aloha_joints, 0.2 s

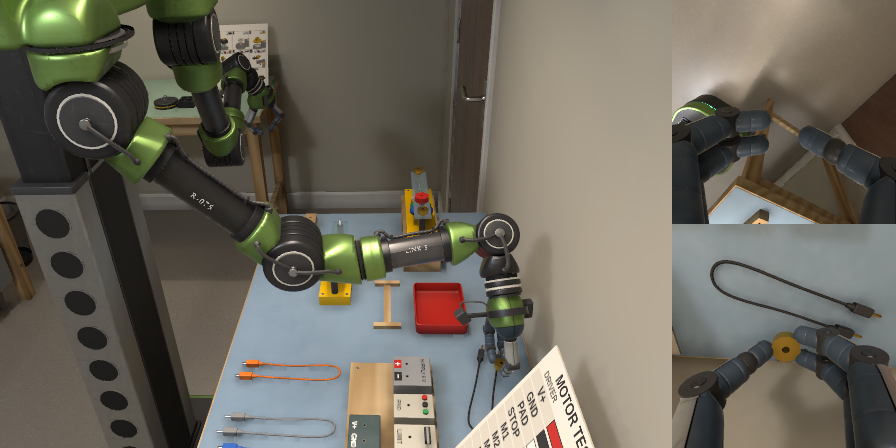R joints -8 37 59 -40 -92 -94, 700 -210 82, 5 0 -100, -16 99 -1, 18, tips 0 -18 145, 12 17 146, -12 17 146. L joints 95 23 94 35 -95 127, 100 759 142, 0 0 -100, 85 53 0, 22, tips 0 20 130, 12 -19 130, -12 -19 131. Torso joints 596. Base. Camera 499 -1005 851, -9 85 -51, 100 7 -5
[1.655, 0.394, 1.641, 0.613, -1.653, 2.218, 0.17, 0.000, 0.020, 0.130, 0.012, -0.019, 0.130, -0.012, -0.019, 0.131, -0.133, 0.649, 1.038, -0.704, -1.604, -1.635, 0.14, 0.000, -0.018, 0.145, 0.012, 0.017, 0.146, -0.012, 0.017, 0.146, 0.596, 0.000, 0.000, 0.000]

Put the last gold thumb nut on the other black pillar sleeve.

[1.655, 0.394, 1.642, 0.613, -1.653, 2.218, 0.18, 0.000, 0.020, 0.130, 0.012, -0.019, 0.130, -0.012, -0.019, 0.131, -0.161, 0.581, 1.182, -0.700, -1.625, -1.730, 0.02, 0.000, -0.012, 0.144, 0.012, 0.013, 0.145, -0.012, 0.013, 0.145, 0.596, 0.000, 0.000, 0.000]
